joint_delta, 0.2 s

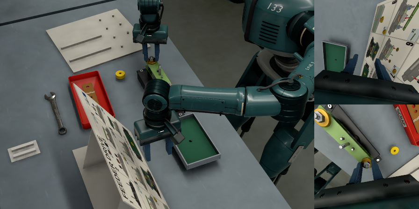R joints 104 53 -108 119 -86 80 7, 391 -207 113, -1 0 -100, 84 -54 -1, 26. L joints 98 32 -98 67 -82 89 -60, 578 222 157, 0 -1 -100, 100 -8 0, 50. Torso joints 405. Base. Camera 933 973 1128, -31 -65 -69, -90 44 -2

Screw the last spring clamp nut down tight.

R485505518499497507197500 B500500500
